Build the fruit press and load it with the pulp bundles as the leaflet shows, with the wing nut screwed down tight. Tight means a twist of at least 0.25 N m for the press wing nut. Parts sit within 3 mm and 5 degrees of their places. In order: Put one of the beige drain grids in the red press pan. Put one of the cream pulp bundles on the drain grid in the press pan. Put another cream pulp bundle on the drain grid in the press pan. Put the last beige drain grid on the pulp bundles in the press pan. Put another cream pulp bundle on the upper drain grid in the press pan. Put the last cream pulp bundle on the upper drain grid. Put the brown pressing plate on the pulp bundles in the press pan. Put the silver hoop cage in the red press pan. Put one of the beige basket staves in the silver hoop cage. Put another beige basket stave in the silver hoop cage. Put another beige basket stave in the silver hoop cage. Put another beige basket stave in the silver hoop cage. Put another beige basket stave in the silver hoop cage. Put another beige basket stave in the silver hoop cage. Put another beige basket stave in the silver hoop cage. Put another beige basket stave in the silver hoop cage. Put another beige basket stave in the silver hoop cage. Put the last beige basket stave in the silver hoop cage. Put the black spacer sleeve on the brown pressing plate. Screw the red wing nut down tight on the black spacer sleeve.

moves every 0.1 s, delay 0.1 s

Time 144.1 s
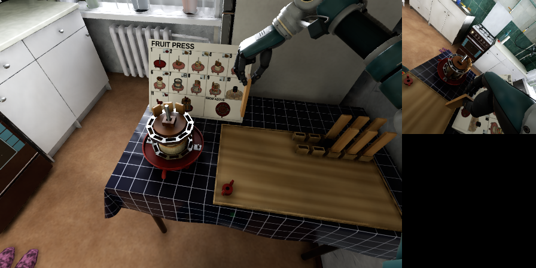C550 R530578366498600501400498499005t515536624i524555625m507555625r490543556l478542551e592551297

R440490496500469500500e440488529
R442491494500475500500
R446494492500484500500
R450497490500492500500
R460502490500497500500
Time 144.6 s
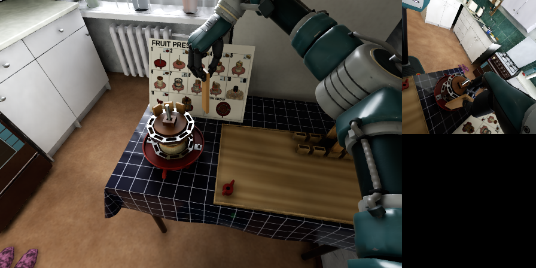C550 R500574363498600500411498455005t515536623i524555625m507555625r490543556l478542551e563547311

R470504491e485500503
R484503494
R494500497
R499500499
hold
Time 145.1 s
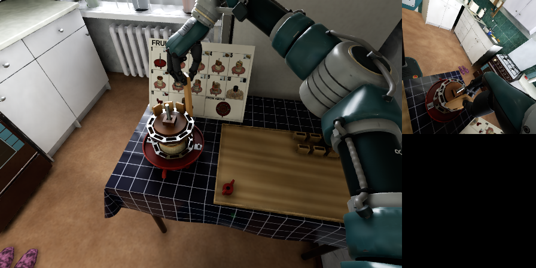C550 R489575361498600500412498453005t515536624i524555625m507555625r490543556l478542551e556546312

hold
hold
R499502497501500501500
R499506497502501501500
R499510498
R498511498
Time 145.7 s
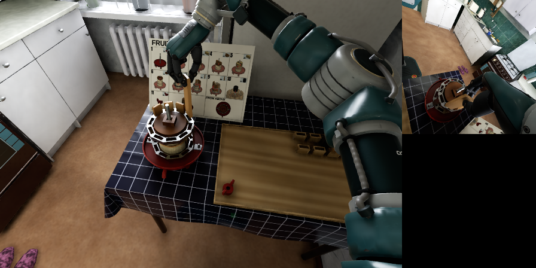C550 R490576360497600501411498454005t515536623i524555625m507555625r490543556l478542551e558547312

hold
R499502499
hold
hold
R499512499
R499526498
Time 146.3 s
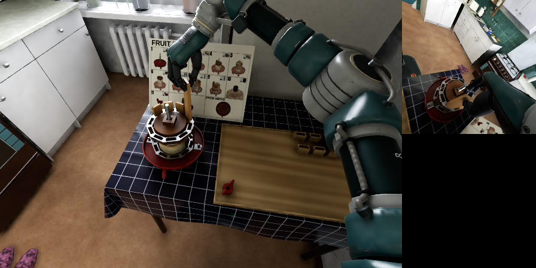C550 R489579360497600501411498454005t515536624i524555625m507555625r490543556l478542551e559549312

R500537499
R499540499e503521499
R499536498e502518499
R499529498e501514499
R499523499e500511499
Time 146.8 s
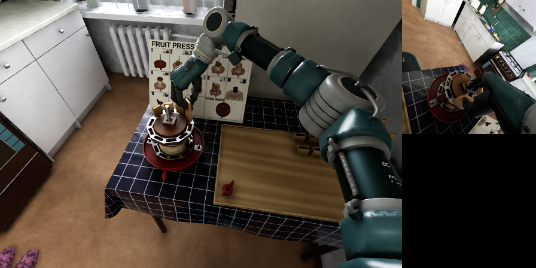C550 R489598360497600501411498454005t515536624i524555625m507555625r490543556l478542551e561560312

R499517499
R499509499
hold
hold
Rt501514495i498493497m499493496
R499498499t500505499i499498499m500498499
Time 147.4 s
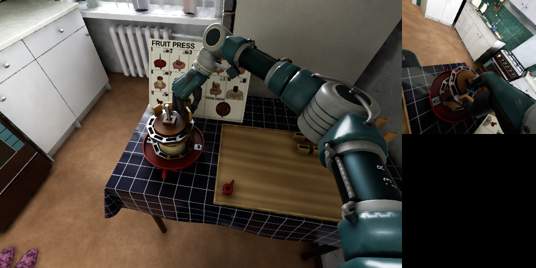C550 R489605360497600501411498454005t515536624i524555625m507555625r490543556l478542551e561563312

Rt500499500i500501500m500501500
R499498499t500499500i500501500m500501500
R499497499t500498500i500502500m500502500
R499494499t500498500i500502500m500502500
R501484498500501500500t500494500i500507500m500507500r500499501l500499501
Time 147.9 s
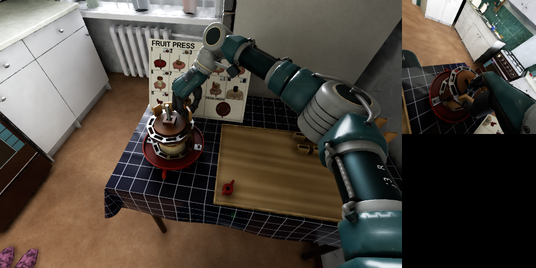C550 R489605360497600501411498454009t515533624i524557625m507557625r490543556l478542551e561563312

R506475498500503500500t500495500i500507500m500507500r500499504
R525479496501512500500t500497500l501498505
R545490494500522500500r500499507l501499503e555495481
R560499493500528500500l501498504
R564502493500530500500r500499505l500499504
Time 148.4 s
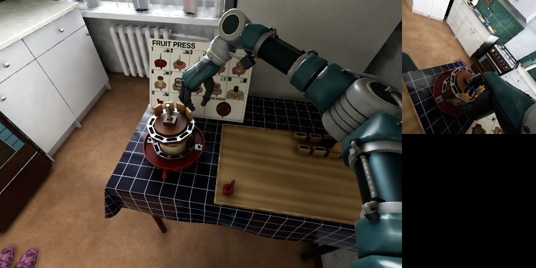C550 R500596359498600502404498470022t515528624i524565625m507565625r490541561l478540555e575558307

R564504493499531500500r500500502
R563505493499531500500r500500501l500500503e551500457
R563505493499531499500e546495454
R564505493500531499500
R564504493500531500500
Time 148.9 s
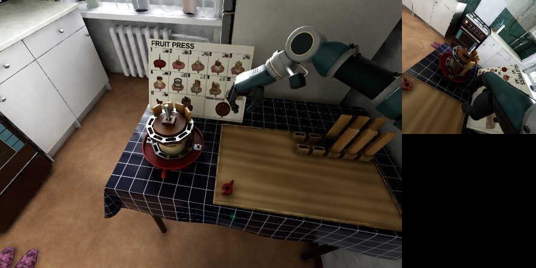C550 R535598357499600502404498527022t515528624i524565625m507565625r490540566l478539559e605559285

R564503493499531500500
R564504493499531499500
R564505493500531499500e519496459
R564504494500531499500e515495462
R564503494500531500500
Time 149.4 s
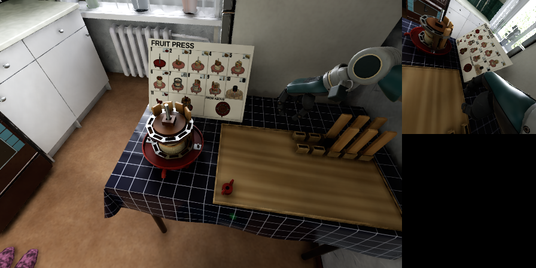C550 R570601354500600502435498576022t515528624i524565625m507565625r490540566l478539560e620558261

R564504493500531500500
R564505493500531499500
R563504493499530499500
R559504494500529500500
R545507495500522500500
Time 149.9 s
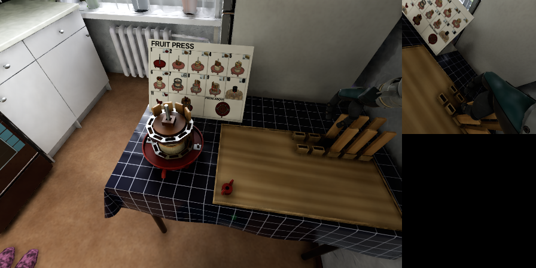C550 R605603351500600501487499599022t515528624i524565625m507565625r490540566l478539560e624557246

R529510496500514499500
R513507498500507499500
hold
hold
hold
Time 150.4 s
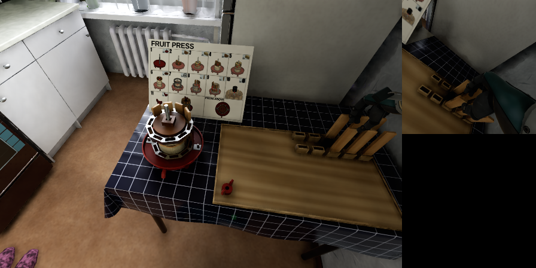C550 R620607350500600501511499599022t515528624i524565625m507565625r490540566l478539560e625558242

R498506500t500502500i500498500m500498500
R497514500t500504500i500495500m500495500
R498517500
R498514499t500503500i500495500m500495500
R499508499t500503500i500495500m500495500
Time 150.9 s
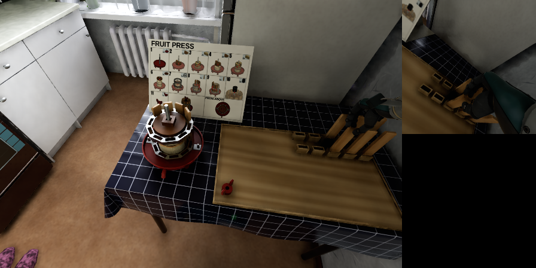C550 R619612350500600501511499599015t515531624i524561625m507561625r490540566l478539560e625558243

Ri500495500m500495500
Rt500503500i500495500m500495500
Rt500499500i500494500m500495500
Rt500504499i499498499m499498499
Rt501513496i498496497m499496497r500500498l501501498
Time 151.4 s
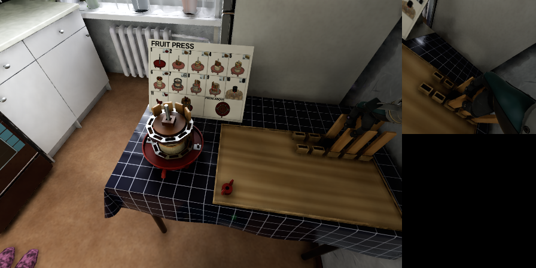C550 R619614350500600501511499599008t515532624i524555626m507555626r490540566l478539560e625559243

Rt502522492i498493496m499494495r500500497
Rt503521492i498491496m499492495l501501497
R498497499m499491496r500500497
R498485499t502519493i498490496r500500497l501500498
R498471499l500500498
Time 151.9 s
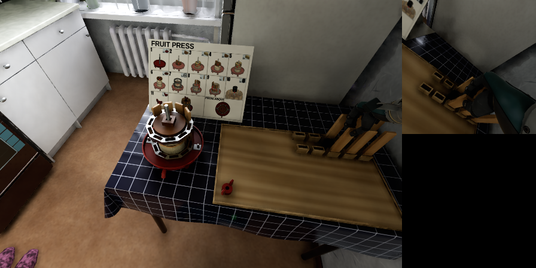C550 R619614350500600501511499599005t515535623i524555625m506555625r490540562l479540557e625559243

R493457499500498500500r500500497l500500498
R485449499499495500500
R470452500500489499500r500501497l500501498
R454462500500483500500
R443475499500480500500
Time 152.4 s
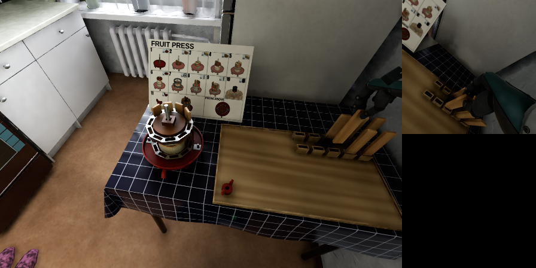C550 R613593350501600501503499600005t515535623i524555625m505555625r490541559l478540554e624556245

R437485500500478500500m500490495r500501498l500501498
R435490500500477500500
R435491499500476501500
R435491499500476501500
R435491499500477501500
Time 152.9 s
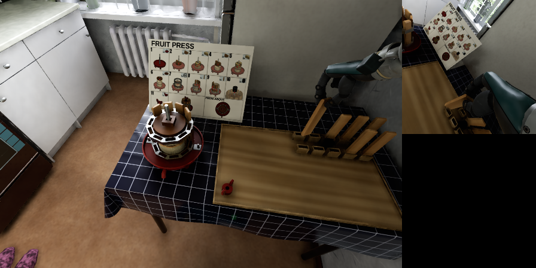C550 R580584350501600502462499593005t515535623i524555625m506555625r490542556l478542551e622556255

R435492499500477500500
R435491500501477500500
R435491500501477501500
R435491499500477501500
R435492499500476501500
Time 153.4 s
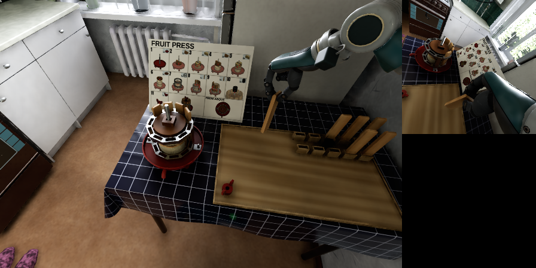C550 R546580350500600502427498568005t515535623i524555625m506555625r490542556l478542551e614557274

R435492499500476501500
R435491500500477501500
R436491500501478501500
R438492500501480501500
R443494500500483500500
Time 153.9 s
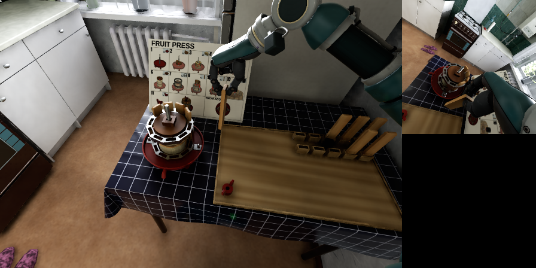C550 R511575350498600502405497531005t515535623i524555625m506555625r490542556l478542551e594557296

R455498501500489500500
R469503502
R485503502
hold
hold
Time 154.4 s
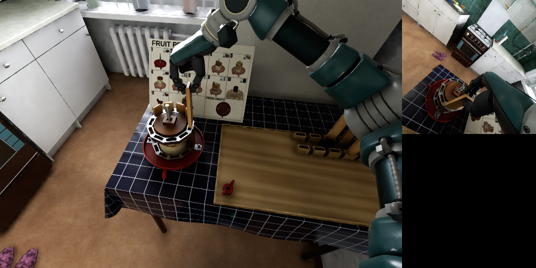C550 R491575351498600501401497514005t515535623i524555625m506555625r490542556l478542551e579556306

hold
R498503498502502500500
R497506498503505501500
R498509498
R499510499
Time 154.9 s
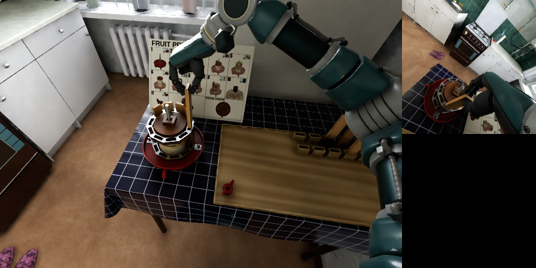C550 R490576351497600504402496517005t515535623i524555625m506555625r490542556l478542551e580557305

R498507499
hold
hold
hold
R499513499
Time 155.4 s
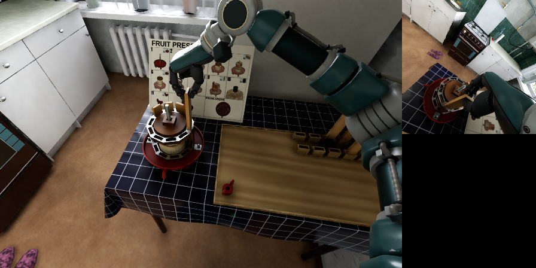C550 R490579351496600504402496518005t515535623i524555625m506555625r490542556l478542551e580559305

R499527499
R500537500
R499540499
R499536499e503517496
R499528499e502512497
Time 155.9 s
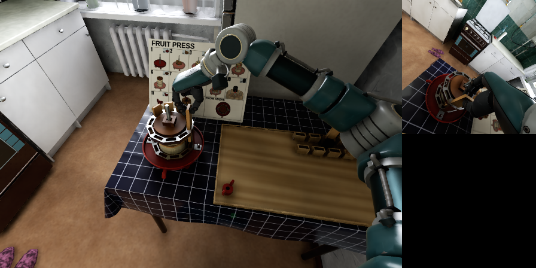C550 R490596351496600504402496518005t515535623i524555625m506555625r490542556l478542551e581567303

R499522499e502509497
R499517498e501508498
R499509499
R499503499
hold
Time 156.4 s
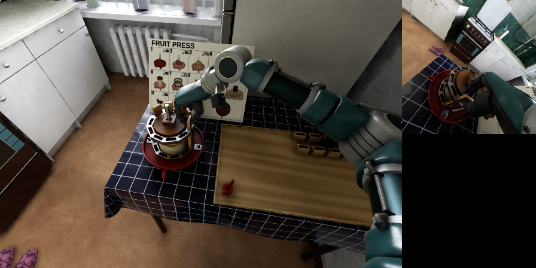C550 R490605351496600504402496518005t515535623i524555625m506555625r490542556l478542551e582571302

hold
Rt501510497i499495498m500495497r500501500
R499498499t501500500i500499500m500499500r500500499
Rt500499500i500501500m500501500r500499500
R499498499t500499500i500502500m500502500r500499500
R499498499t500499500i500503500m500502500
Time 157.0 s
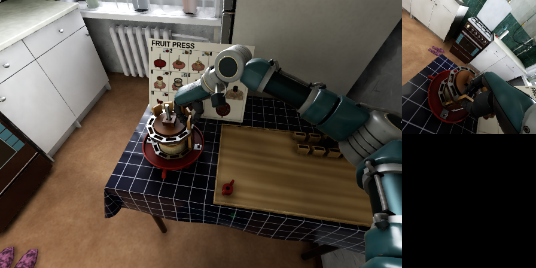C550 R490604351496600504402496518008t515533624i524556625m507556625r490541556l478542551e582571302

R499494499t500498500i500503500m500503500r500501500
R501484499t500494500i500507500m500508500r500500503l500499503
R506475499500502499500t500495500i500507500r500498504
R525479501500509499500t500498500r500499507l501498506
R546490503500516500500r500499504
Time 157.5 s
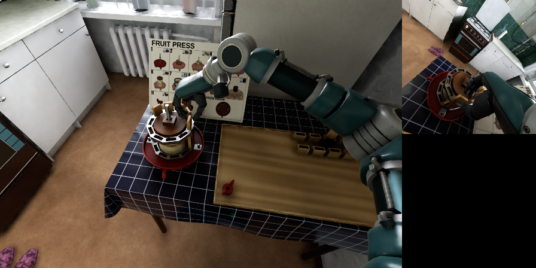C550 R493597351497600504402496521021t515528624i524564625m507565625r490540559l478541554e583568302

R560498505500520500500r500499503l500500503
R564503506499521500500r500500502l500500502e540496467
R564505506499521500500r500500502
R564504506499521499500i499500500
R564505505499521499500r500500502l501500501
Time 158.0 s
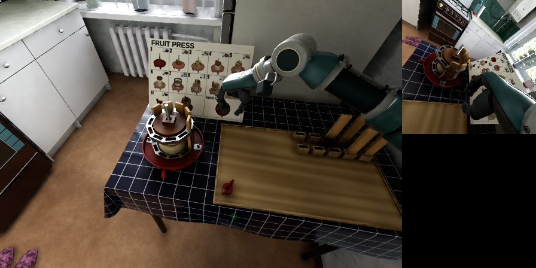C550 R526597355498600504417496555022t515529624i524565625m507565625r490540564l478539558e603566287

R565504506499522499500
R565504506499522499500
R564504506500521499500e518494470
R564504506500521500500e516492471
R565504505500521500500
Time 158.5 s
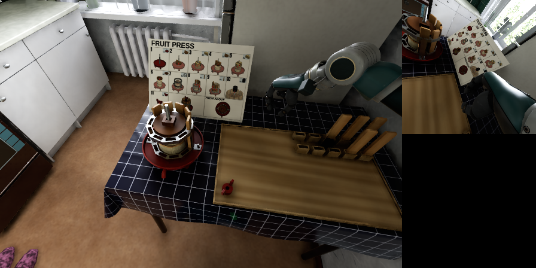C550 R561600359500600503445498583022t515529624i523565625m507565625r490540566l479539559e615565270

R565504505500522500500
R564505506499522499500
R564504506499521499500
R564504506500521500500
R564504505500521500500
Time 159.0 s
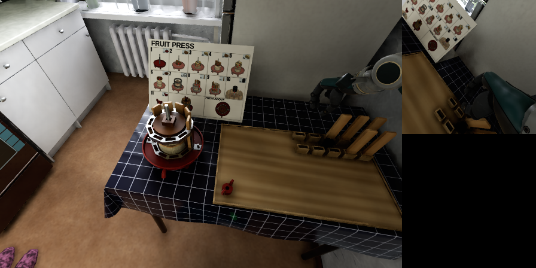C550 R597602362500600501482499598022t515529624i523565625m507565625r490540566l479539559e620563259

R560504505500520499500
R545507504500516499500
R528510502500510499500
R513507501500505499500e499500503
Re500496500
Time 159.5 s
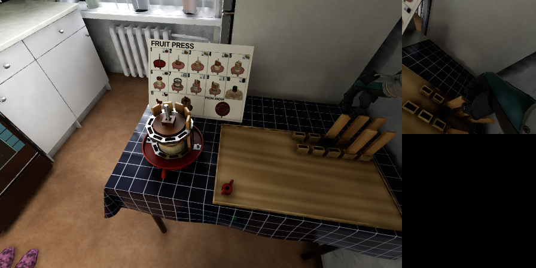C550 R621607365500600501510499599022t515529624i523565625m507565625r490540566l479539559e621564258

hold
hold
hold
R498507499t500502500i500498500m500497500
R497514499500499501500t500504500i500496500m500495500
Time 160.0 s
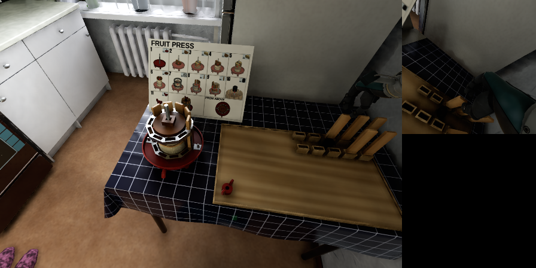C550 R622607365501600501511499599022t515529624i523565625m507565625r490540566l479539559e621562258

R498517499i500496500m500495500
R499514499500500500500t500503500i500496500m500495500
R499508498t500503500i500496500m500495500
Rt500503500i500495500m500495500
R499499499t500503501i500495500m500494500
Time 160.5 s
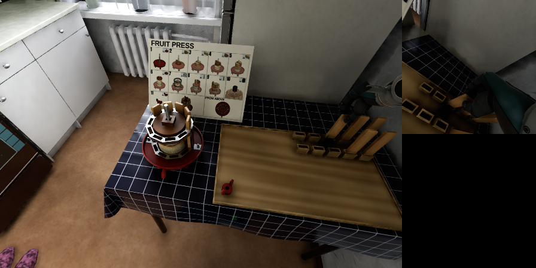C550 R621614365500600501511499599010t515534624i523559625m507557626r490540566l479539559e621564258

Rt500499500i500495500m500499499
Rt500504499i500499500m499498499
Rt501513496i499496498m499495497r500501498l500500498
Rt502521493i498493497m499491496r500500497
Rt503521492i498491496m499490495l500500497
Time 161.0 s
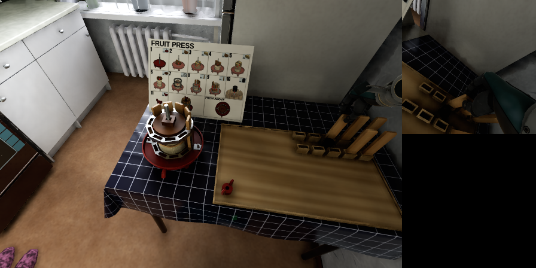C550 R622614365500600501511499599006t515535624i523556625m506555625r490540565l479540558e621564258

R498497499t502521492i498489496m499489495r500500497
R499485499r500500497l501500498
R499471499r500500497l501501498
R497456498r500500497l500501498
R492447498500498500500
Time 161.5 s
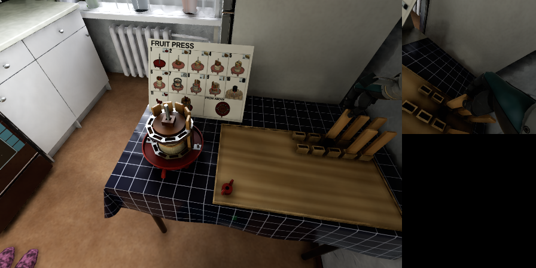C550 R621606365500600501511499599005t515535624i523556625m506555625r491540560l479540555e621563258

R482445497500495500500r499501497l500500498
R470451495500491500500
R456462493500487500500l500501498
R445474491500484500500
R438483490500482500500r500501499e498496506
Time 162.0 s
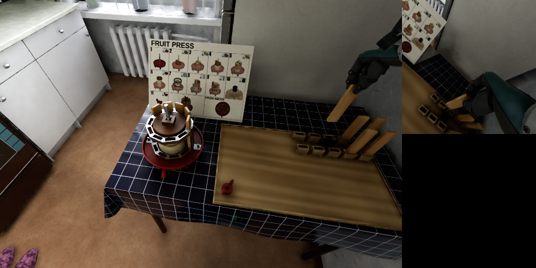C550 R606581363500600501495499600005t515535624i523556625m506555625r490541557l478541552e620558260

R436488490500482500500e497496508
R436490490500482500500
R436491490500481500500r500502499l500500499
R436490490500481501500
R436490490500481501500
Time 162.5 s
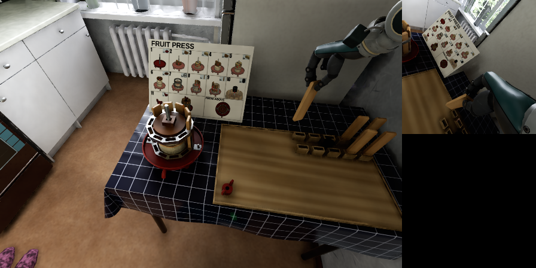C550 R573576357500600502462498592005t515535624i523556625m506555625r490542556l478542551e618557265

R436490489500481500500e488497524
R436491489500481500500e485496526
R436490490500482501500e480497529
R436490490500482501500e477497531
R437490490500481500500e475497531
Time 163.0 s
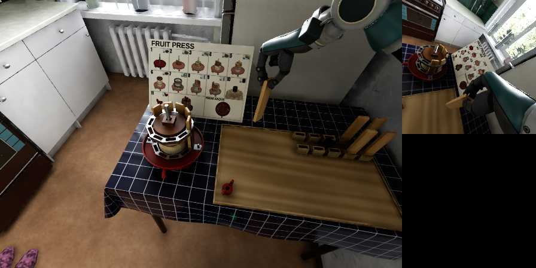C550 R539571352499600502433498574005t515535624i523556625m506555625r490543556l478541551e610556279

R437491489500481500500e471496532
R436490490500482501500e469496531
R436490490500482501500e463495532
R436491489500481501500e462495529
R437492490501481501500
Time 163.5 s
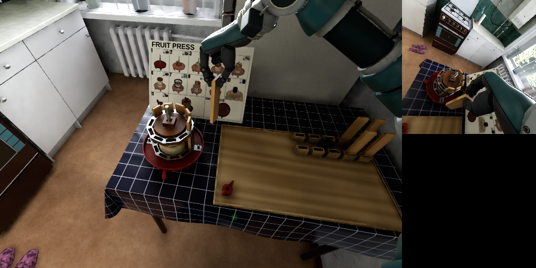C550 R505567347499600501411498546005t515535624i523556625m506555625r490543556l478541551e593553297

R436492492501482501500
R437495495500483500500
R443502502500486500500
R450509510500490501500
R460516519501495501500
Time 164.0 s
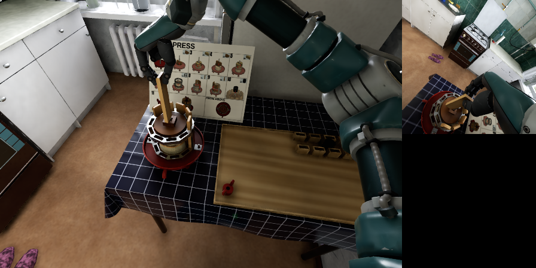C550 R473565345498600501402498517005t515535624i523556625m506555625r490543556l478541551e567550310

R468521525501498500500e466506507
R477522523t501521492e473505505
R484519516
R492511508
hold
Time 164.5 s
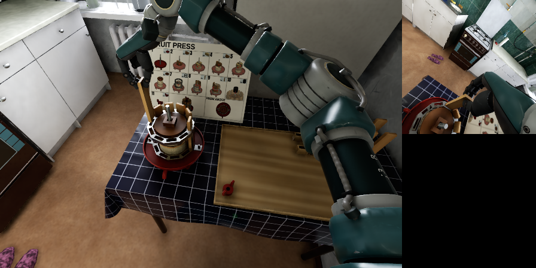C550 R460575356498600501401498514005t515536624i523555625m506555625r490543556l478541551e551554314

hold
hold
R498502499500499501500
R497506498500498501500
R498509498
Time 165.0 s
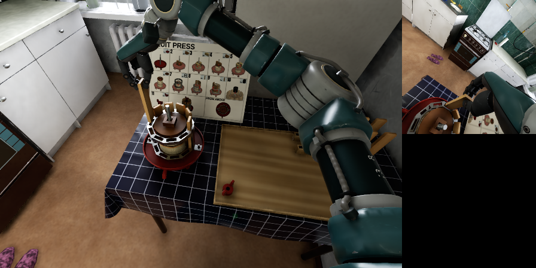C550 R459576356497600501401497513005t515536624i523555625m506555625r490543556l478541551e550555314

R499510499
R499507499
hold
hold
hold
R499512499
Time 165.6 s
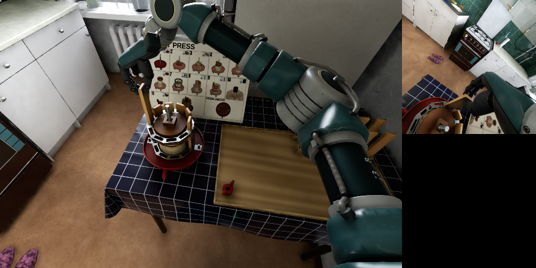C550 R459580356497600501401497512005t515536624i523555625m506555625r490543556l478541551e550557314

R499527499
R500538499
R500540499e505520498
R499536499
R499528499
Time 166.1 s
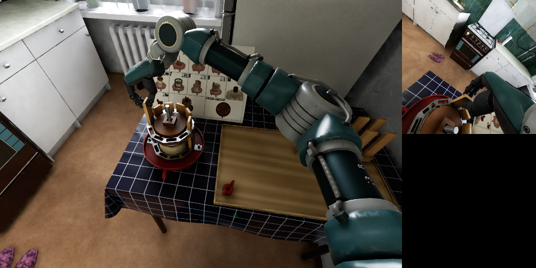C550 R459594356497600501401497512005t515536624i523555625m506555625r490543556l478541551e552565313

R499522499
R499517499
R499510499
hold
hold
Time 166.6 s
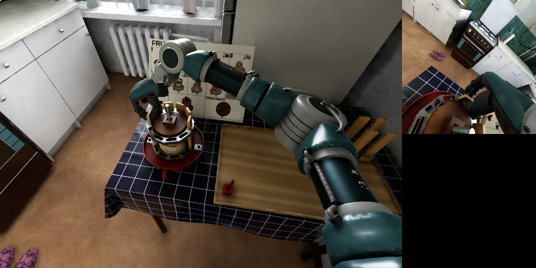C550 R459605356497600501401497512005t515536624i523555625m506555626r490543556l478541551e553571312

hold
hold
hold
R500500499
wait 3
Rt500511497i499494498m500495498
R499499499t500499500i500499500m500499500
Ri500501500m500501500
R499499499t500499500i500502500m500502500
R499497499t500499500i500502500m500502500
R499494499t500498500i500503500m500503500
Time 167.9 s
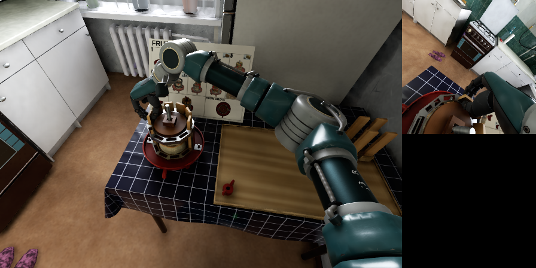C550 R459605356497600501401497512009t515533625i523557626m506556626r490543556l478541551e553571312

R499484498t500493500i500507500m500508500r500498504l500499503
R500471498t500495500r500499504
R505458498500501499500t500497500r500498507l501498506
R514454498500504499500e510473501
R535470497500509500500m500501499r500500504l500500503
